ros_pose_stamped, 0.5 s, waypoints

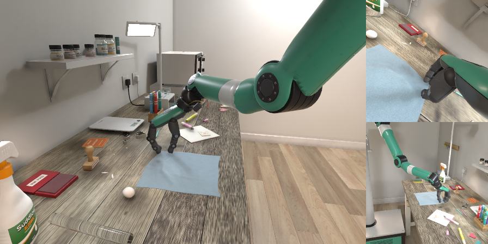R 555 -456 21, 1 0 -100, 99 16 1, 24, tips 22 34 153, 30 78 154, 6 78 154. Camera 337 301 401, 18 -93 -33, -98 -19 1
pose: {position: {x: 0.5548, y: -0.4556, z: 0.0210}, orientation: {x: 0.647, y: 0.763, z: 0.004, w: 0.005}}
gripper: {position: 0.0236}
thumb: {thumb_x: 0.0217, thumb_y: 0.0340, thumb_z: 0.1535}
index: {index_x: 0.0297, index_y: 0.0777, index_z: 0.1544}
middle: {middle_x: 0.0061, middle_y: 0.0783, middle_z: 0.1541}

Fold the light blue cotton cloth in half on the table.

pose: {position: {x: 0.5553, y: -0.4541, z: 0.0191}, orientation: {x: 0.647, y: 0.763, z: 0.005, w: 0.005}}
gripper: {position: 0.0075}
thumb: {thumb_x: 0.0216, thumb_y: 0.0442, thumb_z: 0.1528}
index: {index_x: 0.0297, index_y: 0.0702, index_z: 0.1544}
middle: {middle_x: 0.0061, middle_y: 0.0706, middle_z: 0.1541}
